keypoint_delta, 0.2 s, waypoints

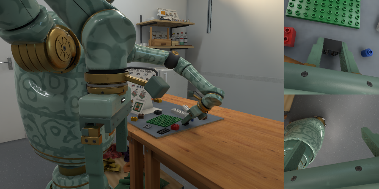R -55 181 326, 0 100 0, -20 0 -98, 110. L 222 354 1039, -52 71 48, 69 1 73, 31. Base. Camera 386, 0 20 98, 100 1 0

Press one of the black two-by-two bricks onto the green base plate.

R500500500 L494476506506514481519515495 B500500501
